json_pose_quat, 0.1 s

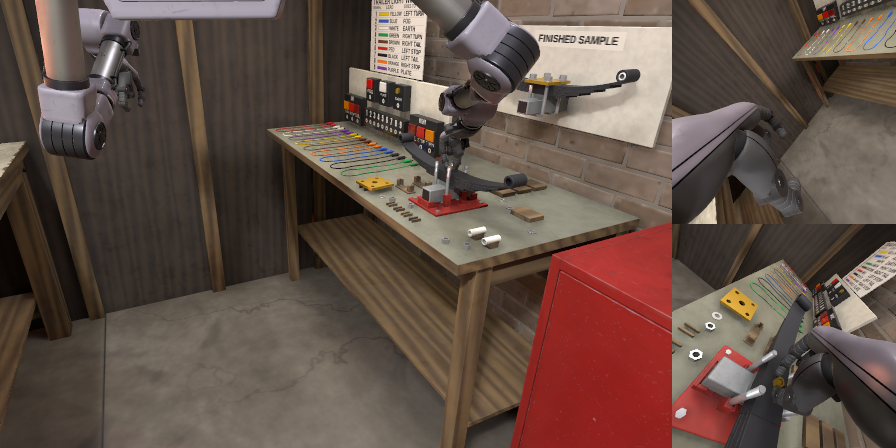R 396 -559 975, 9 -13 -99, 97 25 5, 6, tips 15 32 123, 22 61 125, 5 45 63, -12 43 56, -28 41 51. L 441 299 1143, 0 0 -100, -100 1 0, 38, tips 15 -10 115, 24 -82 117, 5 -43 74, -11 -40 66, -27 -38 59. Base. Camera -801 -149 1353, 91 -6 -41, -7 -100 -1
{"right": {"position": [0.396, -0.559, 0.975], "rotation": [0.077, 0.612, 0.786, -0.025], "gripper": 0.006, "thumb": [0.015, 0.032, 0.123], "index": [0.022, 0.061, 0.125], "middle": [0.005, 0.045, 0.063], "ring": [-0.012, 0.043, 0.056], "little": [-0.028, 0.041, 0.051]}, "left": {"position": [0.441, 0.299, 1.143], "rotation": [0.000, -0.705, 0.710, 0.000], "gripper": 0.038, "thumb": [0.015, -0.010, 0.115], "index": [0.024, -0.082, 0.117], "middle": [0.005, -0.043, 0.074], "ring": [-0.011, -0.040, 0.066], "little": [-0.027, -0.038, 0.059]}, "base": [0.000, 0.000, 0.000]}

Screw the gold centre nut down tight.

{"right": {"position": [0.395, -0.560, 0.975], "rotation": [0.076, 0.488, 0.869, -0.012], "gripper": 0.005, "thumb": [0.015, 0.032, 0.124], "index": [0.022, 0.058, 0.125], "middle": [0.005, 0.044, 0.075], "ring": [-0.012, 0.040, 0.066], "little": [-0.027, 0.038, 0.060]}, "left": {"position": [0.441, 0.300, 1.143], "thumb": [0.016, -0.010, 0.115]}}
